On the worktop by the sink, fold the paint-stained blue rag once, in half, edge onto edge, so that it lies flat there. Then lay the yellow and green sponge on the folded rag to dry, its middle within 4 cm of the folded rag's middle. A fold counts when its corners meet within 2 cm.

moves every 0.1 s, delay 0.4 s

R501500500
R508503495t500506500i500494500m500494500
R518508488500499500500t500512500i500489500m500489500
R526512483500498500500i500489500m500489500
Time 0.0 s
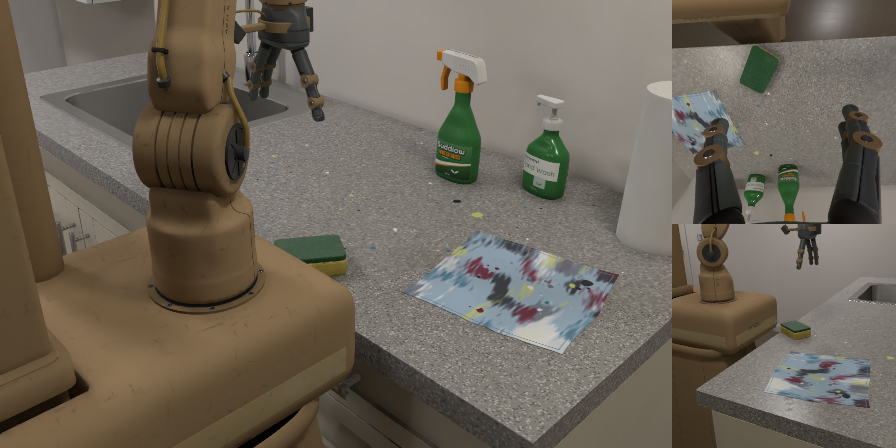C528 R485571473500600500432500573106t500437622i510562623m490562623e473506421

R530515480500498500500t500510499i500490499m500490499
R532516478500498500500t500507499i500490499m500490499
R533516478500498500500t500506500i500489500m500489500
R533516478500498500500t500505500i500488500m500488500
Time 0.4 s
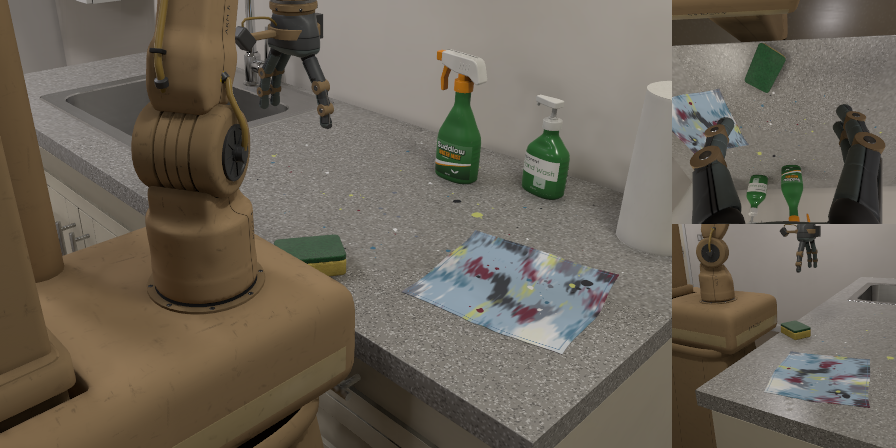C528 R490573470500600500431500573096t500444623i510555624m490555624e474506420

R533516478500498500500t500506500i500487500m500487500
R533515478499498499500t500507500i500488500m500488500
R533515478499498499500t500508500i500488500m500488500
R533516478500498499500t500509500i500488500m500488500
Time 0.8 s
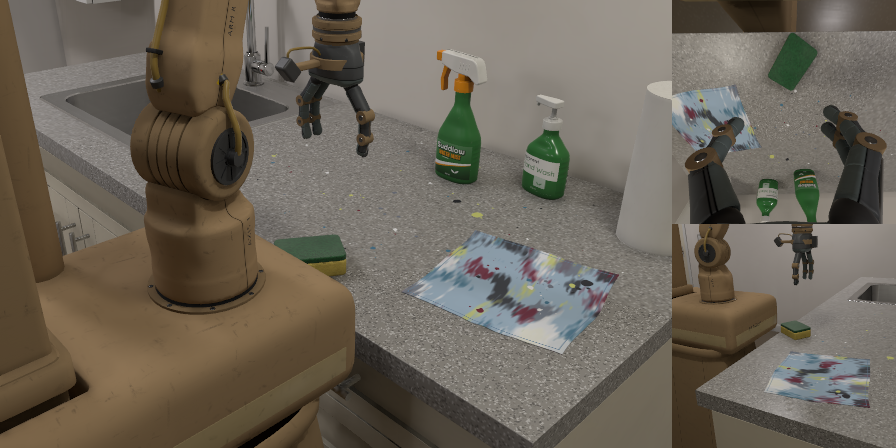C528 R503580460499600501429498571075t500453622i510543623m490543623e477505417

R533517478500498499500t500509500i500493500m500493500
R532516478499498499500t500509500i500495500m500495500
R533516478499498499500t500511500i500496500m500496500
R533516479500497499500t500506500i500499500m500499500
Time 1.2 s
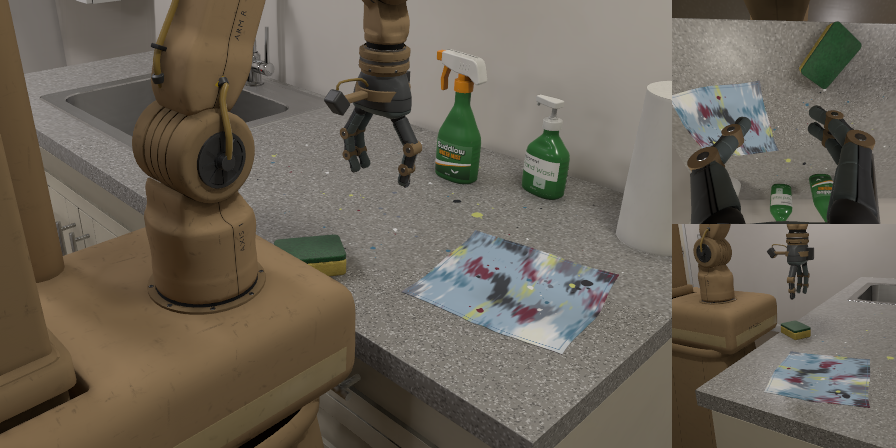C528 R517587451498600501427498568054t500461622i510529623m490529623e483506417

R533516478t500509498i500491498m500491498
R533516478500498500500t500502500i500499500m500499500
R533516478499498500500t500504499i500498499m500498499
R533516478499498499500t500513497i500492498m500492498
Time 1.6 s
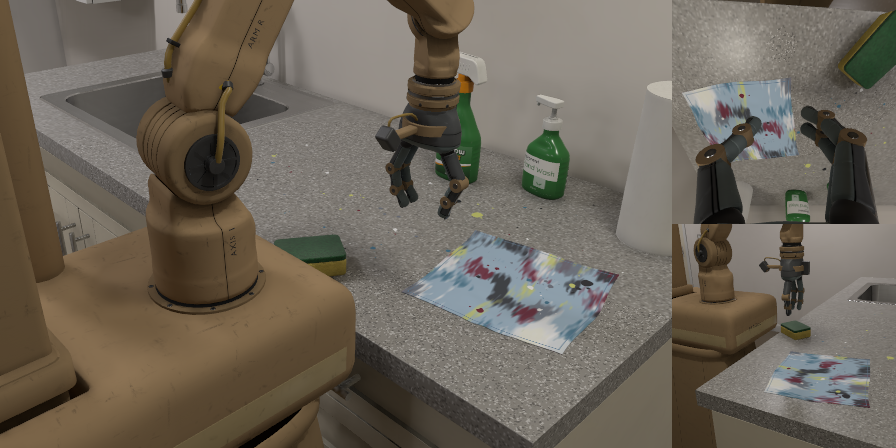C528 R529593442498600501425498567039t500470622i510523623m490523623e491509417

R533516479500498499500t500502501i500502501m500502501
R533516479500498499500t500504500i500498500m500498500
R533516478500498499500t500495502i500505502m500505502
R533516478500497499500
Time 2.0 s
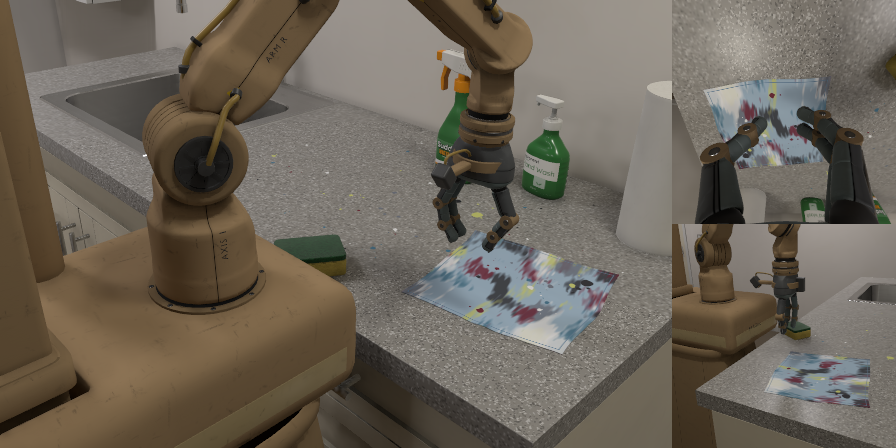C528 R542600433497600501423497564029t500476622i510519623m490519623e502515415

R533516478
R530515481499498499500i500502500m500502500
R525513484
R517508490500499499500
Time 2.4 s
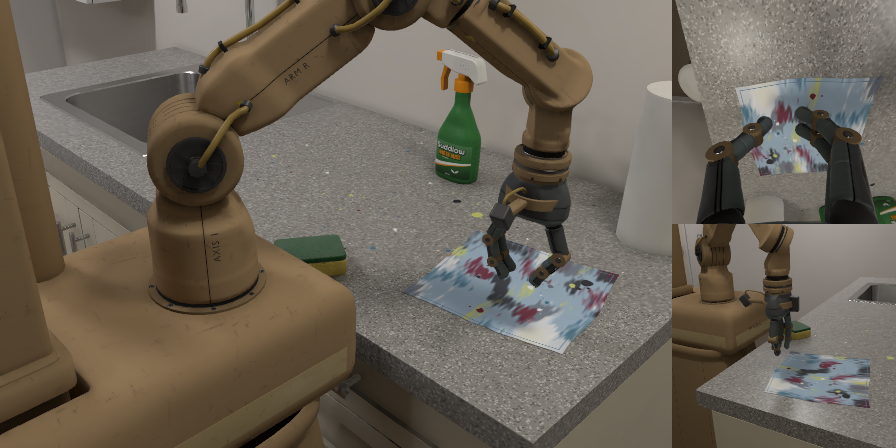C528 R558608422497600502421497561023t500481622i510518623m490518623e512524412

R508503496
hold
hold
hold
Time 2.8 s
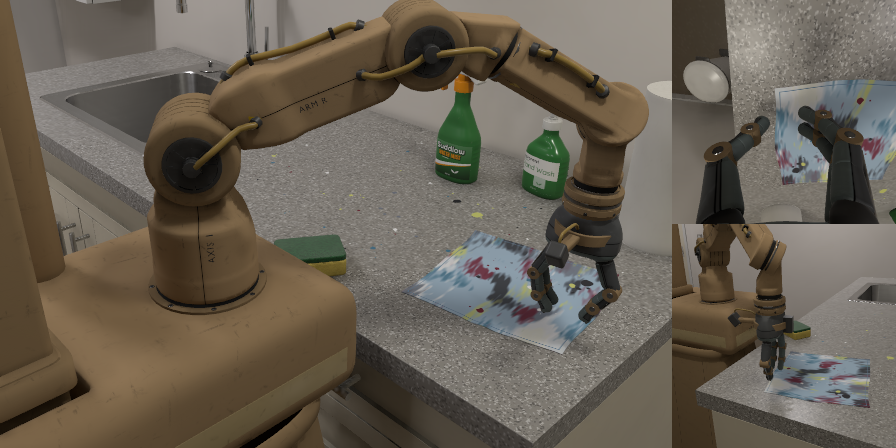C528 R569614415497600501419497559028t500479622i510521623m490521623e521537408

R500502500
R497510501500501500500
R494518501
R495519501
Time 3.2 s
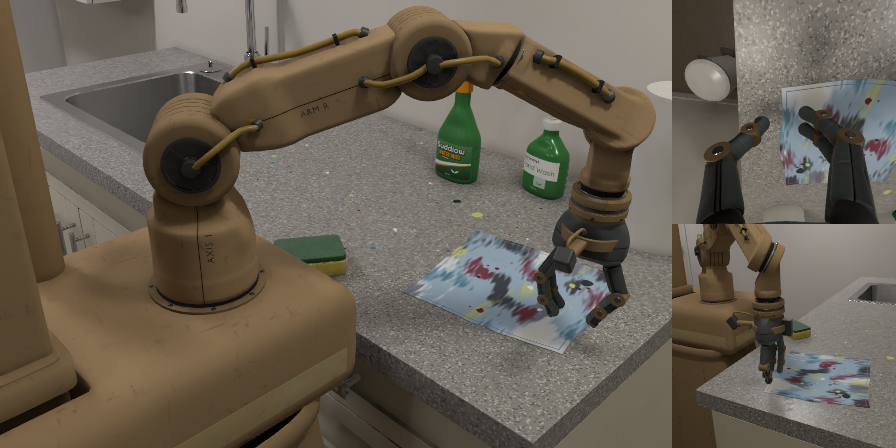C528 R570614414498600502419497559028t500478622i510521623m490521623e522539408

R496516501500501500500
R498514500
R500511500
R500506500
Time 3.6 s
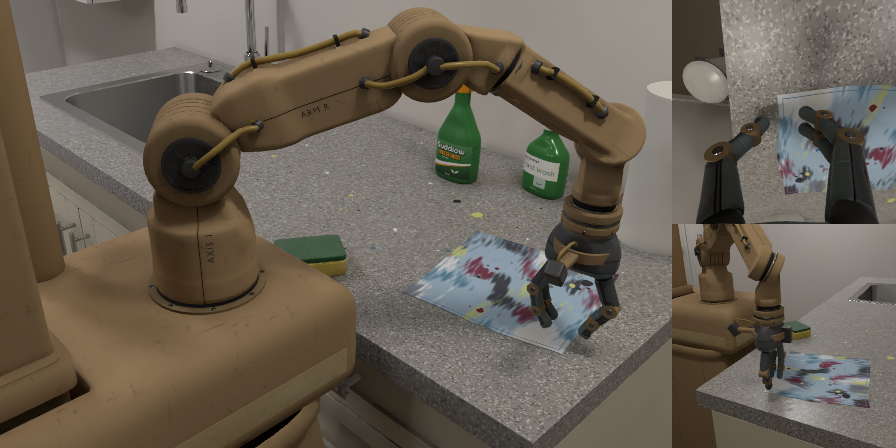C528 R568619414498600502420497560028t500478622i510521623m490521623e522540408

R500505501t500502500i500497500m500497500
R499505501t500504499i500497499m500497499
R499505502t500509498i500494499m500494499
R498505502t500514495i500491497m500491497
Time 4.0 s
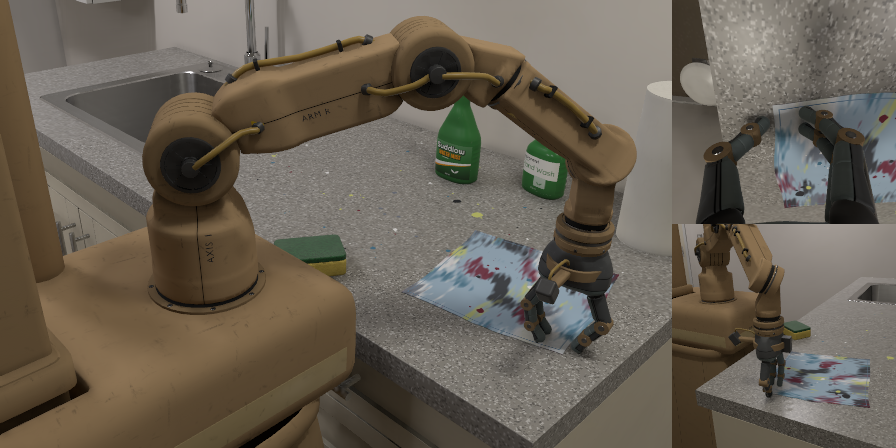C528 R568624415498600502420498560028t500479622i510521623m490521623e522542408

R497504503501500502500t500513496
R498503503t500512496i500492498m500491498
R498502502t500508498i500493499m500493499
R498502501t500506498m500494499
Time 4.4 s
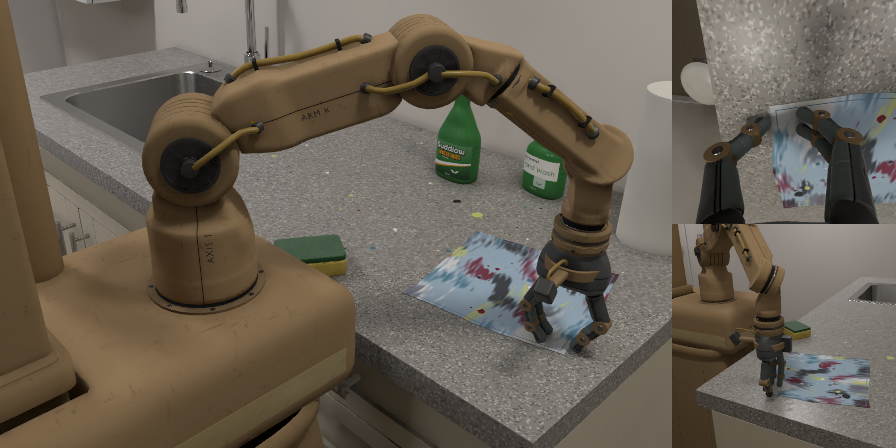C528 R567624415499600501420498560022t500481621i510517622m490517622e522541409

R498501501t500505499i500495499m500495499
R498501501i500495499m500495499
R498501502t500506498
Ri500495499m500495499
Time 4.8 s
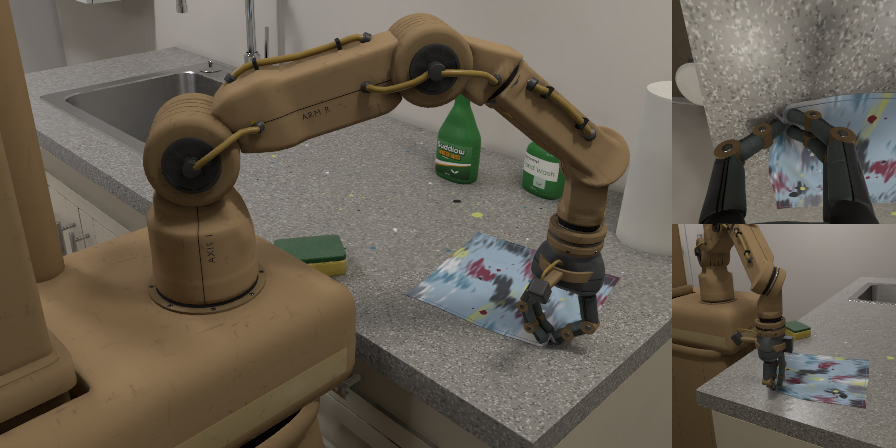C528 R566625416497600502420496560000t500495617i510508619m490508620e522541409

Rt500507498m500494499
Ri500495499
Rt500507497m500494498
Rt500508497i500494498m500493498
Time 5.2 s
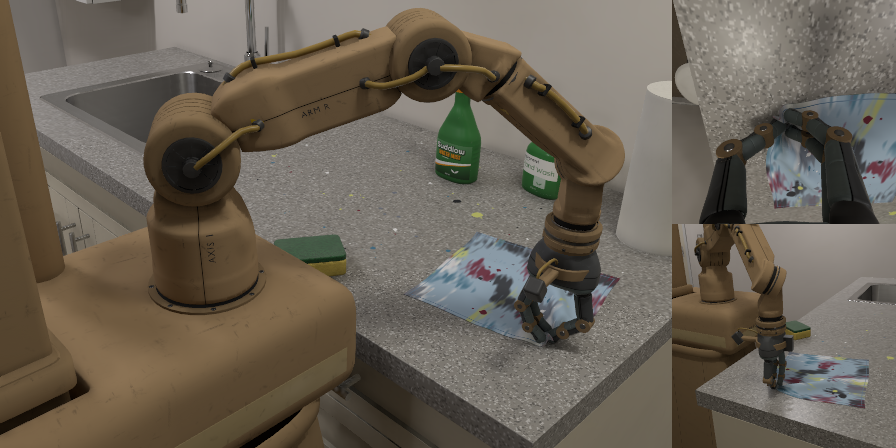C528 R565625417497600502420497560000t500495618i510507620m490507620e522540409

Ri500493498
R500501500
R499494501t500508496m500493497
R498485502t500509496i500493497m500492497
R497480503i500492497
R497481503
R498488501
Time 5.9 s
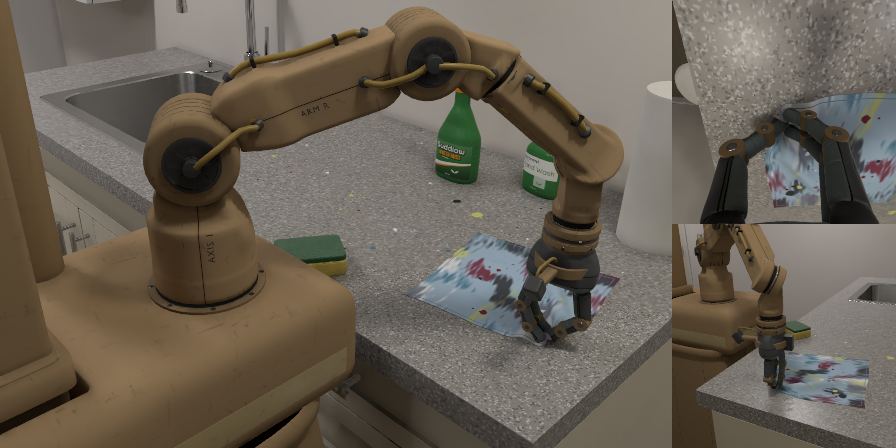C528 R565624417497600502420496560000t500495619i510506621m490506621e522540409

Rt500510495m500492496
hold
Ri500491496
R500498500m500491496
